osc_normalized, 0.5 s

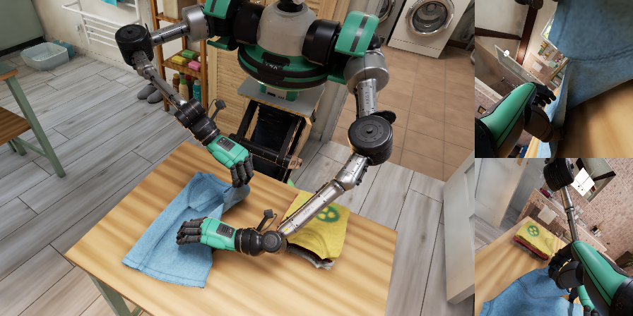R 425 61 147, 2 28 -96, 7 96 28, 0, tips 16 45 121, 20 58 125, 5 55 124, -13 52 122, -28 53 109. L 599 21 37, 26 -53 -81, -3 83 -56, 61, tips 15 -9 125, 21 -85 125, 4 -85 125, -13 -85 122, -27 -88 109. Base. Camera 922 263 745, -65 -29 -70, -46 89 6

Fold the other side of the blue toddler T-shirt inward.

[0.013, 0.006, -0.018, 0.000, 0.000, 0.000, 1.00, 0.000, 0.000, 0.000, 0.000, 0.000, 0.000, 0.000, 0.000, 0.000, 0.000, 0.000, 0.000, 0.000, 0.000, 0.000, 0.181, 0.049, -0.006, 0.134, -0.114, 0.094, -0.06, 0.000, -0.021, 0.000, 0.000, 0.026, 0.000, 0.000, 0.026, -0.001, 0.000, 0.024, 0.000, 0.000, 0.029, 0.000, 0.000, 0.000, 0.000]
